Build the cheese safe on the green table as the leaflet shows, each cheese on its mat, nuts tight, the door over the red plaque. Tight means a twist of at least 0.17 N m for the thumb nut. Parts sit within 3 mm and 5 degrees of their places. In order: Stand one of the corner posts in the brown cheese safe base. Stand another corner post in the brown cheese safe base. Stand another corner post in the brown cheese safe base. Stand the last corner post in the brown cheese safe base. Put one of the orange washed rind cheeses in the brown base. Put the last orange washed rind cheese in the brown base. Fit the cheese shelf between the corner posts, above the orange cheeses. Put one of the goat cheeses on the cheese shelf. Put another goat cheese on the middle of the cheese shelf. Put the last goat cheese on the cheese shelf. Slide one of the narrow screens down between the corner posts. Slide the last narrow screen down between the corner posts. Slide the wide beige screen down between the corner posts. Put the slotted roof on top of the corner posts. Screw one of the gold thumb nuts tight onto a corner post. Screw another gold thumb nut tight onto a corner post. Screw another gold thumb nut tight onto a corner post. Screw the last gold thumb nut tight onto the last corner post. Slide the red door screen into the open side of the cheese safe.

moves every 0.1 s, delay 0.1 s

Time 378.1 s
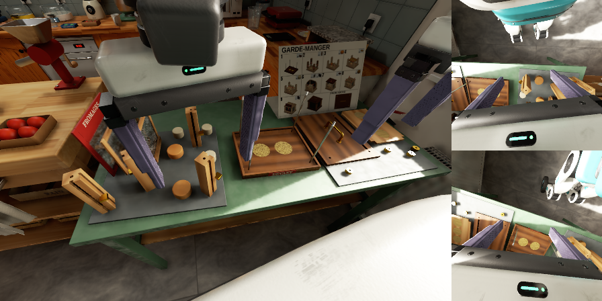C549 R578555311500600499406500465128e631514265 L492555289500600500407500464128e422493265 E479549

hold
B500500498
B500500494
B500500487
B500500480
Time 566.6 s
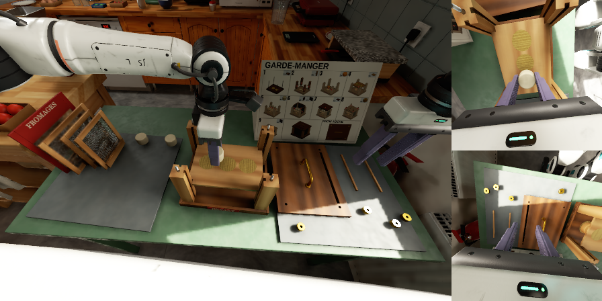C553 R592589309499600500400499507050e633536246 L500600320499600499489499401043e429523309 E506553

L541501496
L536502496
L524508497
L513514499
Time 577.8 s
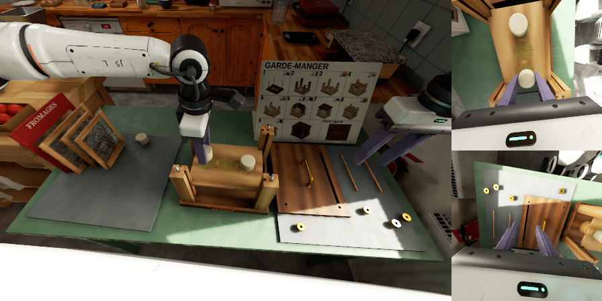C553 R592589309500600500400500507050e633536246 L491600321499600499489499401043e418523307 E506553

L534504496
L525509497
L515513499
L507511500
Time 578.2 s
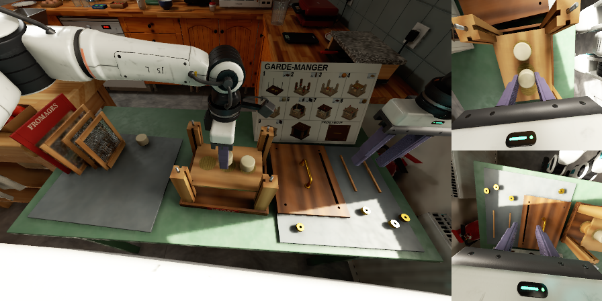C553 R592590309499600500400499507050e633536246 L502605320499600499489499401043e429526310 E506553

L502508500
L500504500
hold
hold
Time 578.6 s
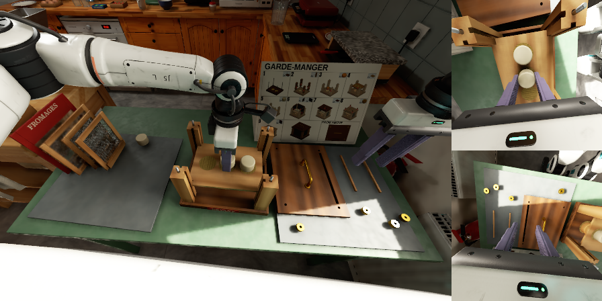C553 R592590309499600500400499507050e633536246 L503607320500600499489499401043e429527310 E506553

L500501500
L499503500
L499504500
L500504500
L500503500
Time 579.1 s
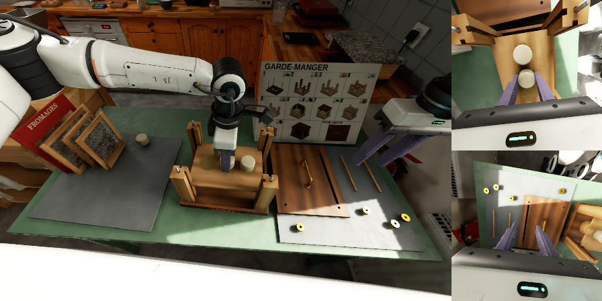C553 R592590309499600500400499507050e633536246 L503609320500600500489500401043e429528310 E506553

L500502500
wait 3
L500500500500500500519
hold
hold
L499499500
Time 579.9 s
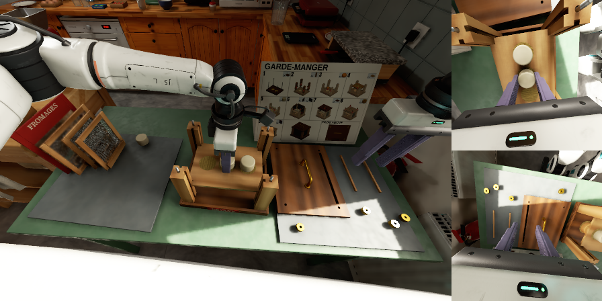C553 R592590309499600500400499507050e633536246 L503609320500600500489500401059e429528310 E506553

hold
L500500500
hold
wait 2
L500497499
